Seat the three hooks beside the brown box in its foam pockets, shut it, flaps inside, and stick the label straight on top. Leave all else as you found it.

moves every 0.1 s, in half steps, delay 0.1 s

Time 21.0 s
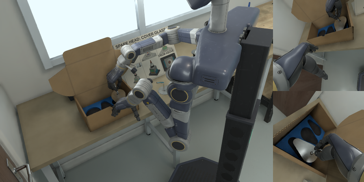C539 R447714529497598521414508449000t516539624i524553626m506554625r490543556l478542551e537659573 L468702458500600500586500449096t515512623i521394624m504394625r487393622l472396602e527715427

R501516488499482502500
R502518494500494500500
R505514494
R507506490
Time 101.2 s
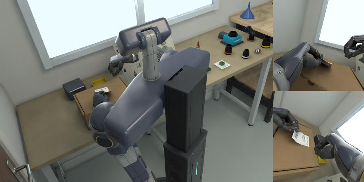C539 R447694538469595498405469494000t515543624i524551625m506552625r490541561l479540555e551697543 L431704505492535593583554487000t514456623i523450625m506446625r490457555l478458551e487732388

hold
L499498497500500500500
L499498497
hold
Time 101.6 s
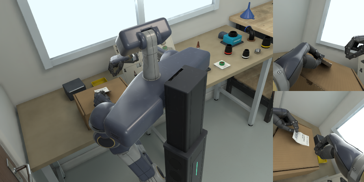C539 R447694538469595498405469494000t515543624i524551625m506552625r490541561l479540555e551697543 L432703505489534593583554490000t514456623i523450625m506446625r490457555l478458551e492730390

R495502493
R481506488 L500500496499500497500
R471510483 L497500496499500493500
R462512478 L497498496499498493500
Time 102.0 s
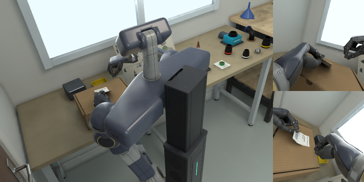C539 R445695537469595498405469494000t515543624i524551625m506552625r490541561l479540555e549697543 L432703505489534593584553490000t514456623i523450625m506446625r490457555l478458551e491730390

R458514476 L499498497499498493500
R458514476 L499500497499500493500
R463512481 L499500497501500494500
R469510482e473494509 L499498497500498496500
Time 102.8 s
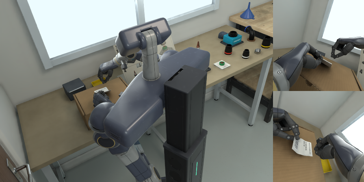C539 R431700530469595498405469494000t515543624i524551625m506552625r490541561l479540555e538696547 L431703505491536593588546490000t514456623i523450625m506446625r490457555l478458551e488732391

hold
R489502490 L499500497
R480506483 L499500497501498498500
R474510480 Le504498502
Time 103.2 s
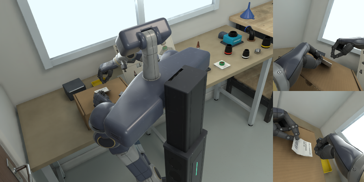C539 R430700530469595498405469494000t515543624i524551625m506552625r490541561l479540555e537697547 L431703505491536593588546491000t514456623i523450625m506446625r490457555l478458551e488732391

R475512483 L502498496501498498500
R479516485
R483520485
R488526489
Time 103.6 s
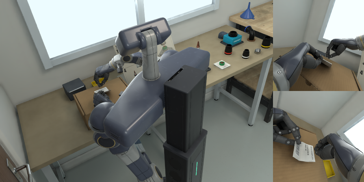C539 R425703526469595498405469494000t515543624i524551625m506552625r490541561l479540555e533697547 L431703505490536593589545492000t514456623i523450625m506446625r490457555l478458551e490731391

R495530493
R500530496
R501526498 Lt502492497i499505498m500504498
R499524497 Lt501497499i500502499m500501499
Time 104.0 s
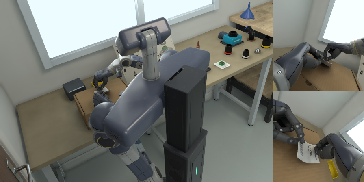C539 R423709525468595498405468494000t515546623i524552625m506553625r490541561l479540555e533702545 L431703505490536593589545492000t514456623i523450625m506446625r490457555l478458551e490731391

Rt501505499i498494498m500496498 Lt500501500i500499500m500499500
Rt501509497i497491497m500493496r500501498l500500499 Lt500502500i500498500m500498500
Rl500501498 Lt500504500i499497500m500497500
Rr500501497 Lt500505500i500495500m500496500
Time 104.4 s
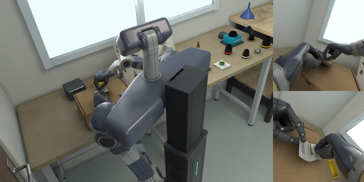C539 R424709525468595498406468494000t515548622i524553626m506553625r490541560l479540554e533702545 L431703505490536593589545492000t513458623i524448625m506445625r490457555l478458551e490731391

Rl500501498 Lt501510501i500490500m500494500r500502504l501502502
Rr500501498 Lt502512501l501502506
Lt503512501r500502507l500501504
Rr500501498l500500499 Ll500501503
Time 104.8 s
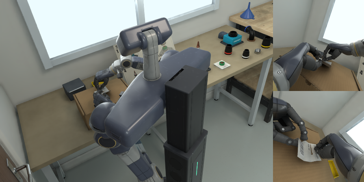C539 R424709525468595498406468494000t515549622i524553626m506553625r490542557l478542552e533702545 L431703505490535593589545492011t513466624i524440625m506439625r490458558l479460553e490731391

L497500496t501500500m500499500r500500502l500500502
L499496488t500497500r500500502
L503490477t500496500r500500502l500500502
L505488469
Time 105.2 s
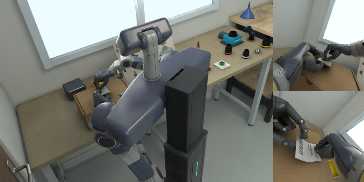C539 R424709525468595498406468494000t515549622i524553626m506553625r490543556l478542551e533702545 L432703504490535593589545492019t515471624i524438625m506437625r490459563l478461557e490731390

L505490464r500500502l500500502
L505490460
L508490459r500501501l501500501
L504494475
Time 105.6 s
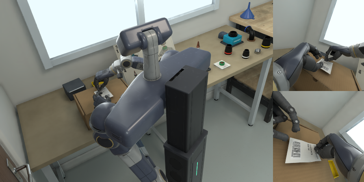C539 R424709525468595498406468494000t515549622i524553626m506553625r490543556l478542551e533702545 L433700496490535593589545492017t515469624i524438625m506437625r490459565l478461559e495727383

L497500492
hold
hold
hold
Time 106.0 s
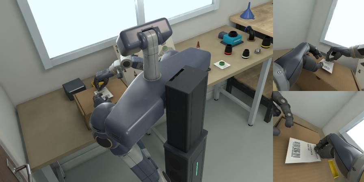C539 R424709525468595498406468494000t515549622i524553626m506553625r490543556l478542551e533702545 L434699493490536593589545492017t515469624i524438625m506437625r490460566l479461559e497725380

hold
hold
L495502502
hold
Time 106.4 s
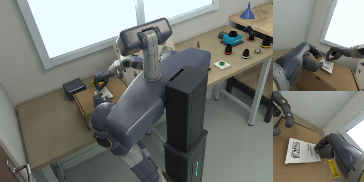C539 R424709525468595498406468494000t515549622i524553626m506553625r490543556l478542551e533702545 L434699493490536593589545492017t515469624i524438625m506437625r490460566l479461559e497725380

L495500502
L496500500
hold
R497518496 L493498496
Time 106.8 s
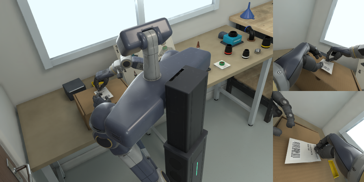C539 R424709525468595498406468494000t515549622i524553626m506553625r490543556l478542551e533702545 L434699493490535593589545492017t515469624i524438625m506437625r490460566l479461559e496725381

R501518489e503500499 L481490488
R507516479 L465480480
R513516466 L454472476500504500500
R519516458 L448468475500506500500
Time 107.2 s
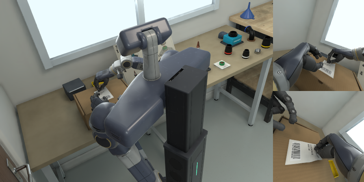C539 R424709524468595499406468494000t515550622i524553626m506554625r490543556l478542551e533702545 L430697491490536593589545492017t515469624i524438625m506437625r490460566l479461559e491728380

R522516453 L445466476500506500500
R525514452 L444466478500506500500
R525514452 L445466481500508500500
R524514454 L444468482501508498500t500506500i500493500m500494500
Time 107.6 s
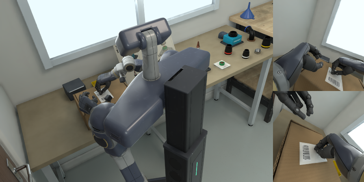C539 R428709516467595499406467494000t515550622i524553626m506554625r490543556l478542551e535705543 L418690487495536593589545488017t515469624i524438625m506437625r490460566l479461559e476735385

R522514457 L442468481501508498500t500515500i500485500m500485500
R519512463 L446470483500508500500t500522500i500477500m500478500
R516512470e501502498 L455474486500508500500t500526500i500474500m500474500
R511512479 L467482490500506500500t500524501i500473500m500473500
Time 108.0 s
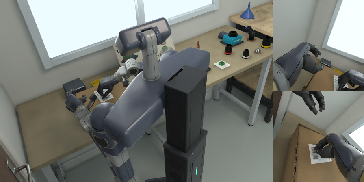C539 R432710508468595499406468494000t515550622i524553626m506554625r490543556l478542551e535707541 L405683483501536593588545482043t515482624i524424625m506424625r490460566l479461559e462739395

R506512488 L485490494t500519500i500479499m500478500
R505504491 Lt500514498
R505484491
R503460495
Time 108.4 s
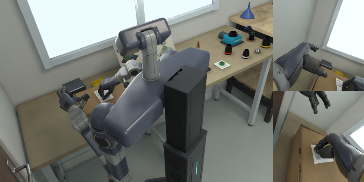C539 R433710506468595498405468494000t515549622i524553626m506554625r490543556l478542551e535706542 L401681482503536593587545480096t515508624i524395625m506395626r490460566l479461559e456739399

R502440496
R503432495
R505430491
R505434491t501506497i499494497m500496498r499500500e470442527
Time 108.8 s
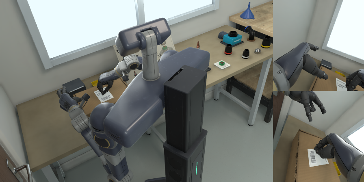C539 R434698505469595498405469494000t515548623i524552626m506553625r490543556l478542551e528699547 L401681482503536593587544480096t515512623i524396625m506394626r490460566l479461559e456739399

R504442493t500487503i501511502m501513503r500499502l501499502
R503452495t500457504i503535503m501536504r500498506l501499503
R503466495t498444502i502548500m501547502r500498509l501498507
R502480496t500452497i499537498m499536499l501498506
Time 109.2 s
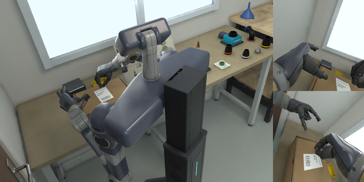C539 R434686503469595498405469494014t515536625i525564628m507566628r490542558l478541553e523688552 L401681482503536593587545480096t515512623i524396625m506394626r490460566l479461559e457739398

R501490498i497523495m499523496
Rt501490497r500500502l500500502
hold
Rl500500501
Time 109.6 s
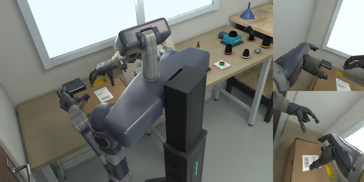C539 R434683503469595498405469494096t515489623i524602626m506605626r490540565l479539559e521685553 L401681482503536593587544480096t515512623i524396625m506394626r490460566l479461559e457739398

hold
hold
L503498495
R503500499 L505498496
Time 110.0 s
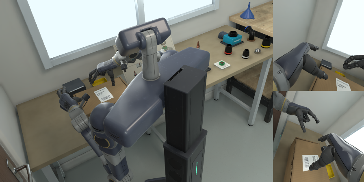C539 R434683503469595498405469494096t515488623i523602625m506607625r490540566l479539559e521685553 L401681482503536593587544480096t515512623i524396625m506394626r490460566l479461559e457739398

hold
hold
R501500498
hold
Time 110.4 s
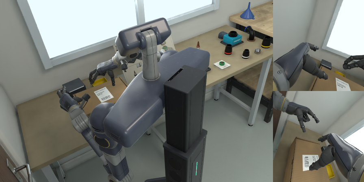C539 R435683503469595498405469494096t515488623i523602625m506607625r490540566l479539559e522686553 L402681482503536593587544480096t515512623i524396625m506394626r490460566l479461559e457739398

hold
hold
hold
hold
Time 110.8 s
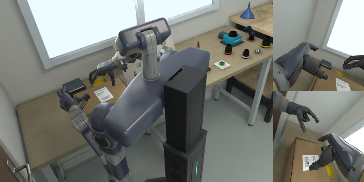C539 R435683503469595498405469494096t515488623i523602625m506607625r490540566l479539559e522686553 L402681482503536593587544480096t515512623i524396625m506394626r490460566l479461559e457739398

hold
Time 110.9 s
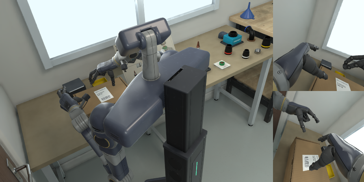C539 R435683503469595498405469494096t515488623i523602625m506607625r490540566l479539559e522686553 L402681482503536593587544480096t515512623i524396625m506394626r490460566l479461559e457739398

hold
hold
hold
hold
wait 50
done
